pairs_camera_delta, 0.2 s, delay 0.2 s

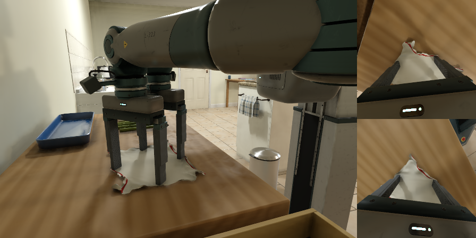R -48 84 582, 2 97 24, 87 11 -48, 112. L -92 113 469, 2 97 25, -85 -11 51, 119. Base. Camera 235, -2 -97 -24

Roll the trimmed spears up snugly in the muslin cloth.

R: position x=+3 y=+4 z=+3 rotation rx=+0.5 ry=-0.6 rz=-0.3 grip=+4 | L: position x=-3 y=+6 z=-3 rotation rx=+0.1 ry=-1.3 rz=-0.4 grip=-3 | base forward=+0 left=+0 turn_left=+0.0
